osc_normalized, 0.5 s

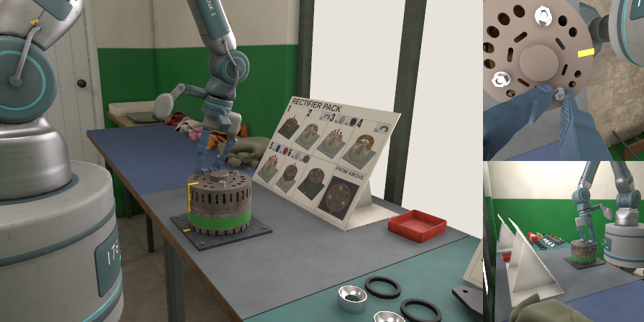R 328 255 132, -26 2 -97, -96 7 26, 17. Camera 327 -632 399, 10 96 -27, 99 -11 0

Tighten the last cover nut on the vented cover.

[-0.017, 0.000, 0.007, -0.002, 0.004, 0.172, 0.63]
